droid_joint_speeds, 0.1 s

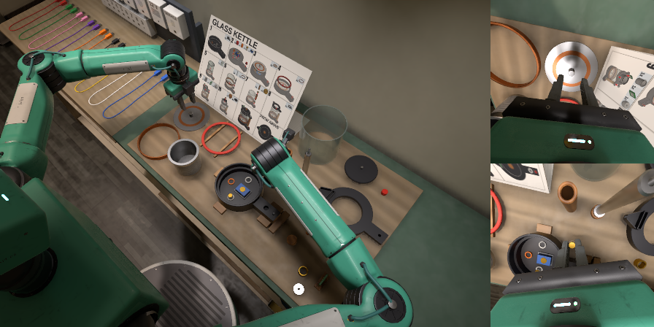R joints 79 35 -80 111 -110 87 -126, 576 -97 95, 26 9 -96, 34 -94 0, 13. L joints 89 54 -93 94 -91 87 -51, 619 334 81, -1 0 -100, 100 -4 -1, 34. Torso joints 558. Base. Camera 217 -350 916, 35 37 -86, 65 -75 -6

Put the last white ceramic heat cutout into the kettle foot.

[0.02, -0.39, -0.05, -0.01, -0.06, 0.12, 0.36, 1.00, 0.00, 0.00, 0.00, 0.00, 0.00, 0.00, 0.00, 0.69, 0.000, 0.000, 0.000, 0.00]
